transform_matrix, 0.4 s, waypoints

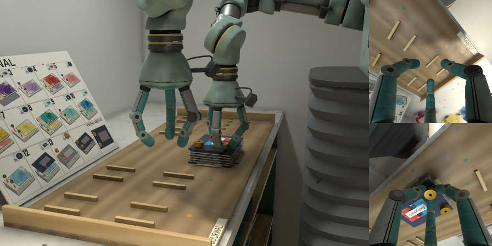R 399 58 64, -1 0 -100, 92 38 0, 21, tips 0 -19 147, 17 9 147, -15 9 148. L 446 300 139, -1 0 -100, -95 30 1, 48, tips 0 32 147, 28 -16 146, -28 -16 147. Base. Camera 201 937 325, 31 -92 -23, -95 -32 0
right matrix: -0.382 0.924 -0.005 0.399 0.924 0.382 0.000 0.058 0.002 -0.005 -1.000 0.064; gripper: 0.021; thumb: 0.000 -0.019 0.147; index: 0.017 0.009 0.147; middle: -0.015 0.009 0.148
left matrix: -0.302 -0.953 -0.007 0.446 -0.953 0.302 -0.002 0.300 0.004 0.007 -1.000 0.139; gripper: 0.048; thumb: 0.000 0.032 0.147; index: 0.028 -0.016 0.146; middle: -0.028 -0.016 0.147
base: 0.000 0.000 0.000

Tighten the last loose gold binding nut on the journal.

right matrix: 0.550 0.835 0.000 0.399 0.835 -0.550 0.000 0.058 0.000 -0.001 -1.000 0.064; gripper: 0.003; thumb: 0.000 -0.003 0.140; index: -0.001 0.000 0.136; middle: 0.001 -0.001 0.137
left matrix: -0.302 -0.953 -0.008 0.446 -0.953 0.302 -0.001 0.300 0.003 0.007 -1.000 0.138; index: 0.027 -0.017 0.147; middle: -0.028 -0.015 0.147
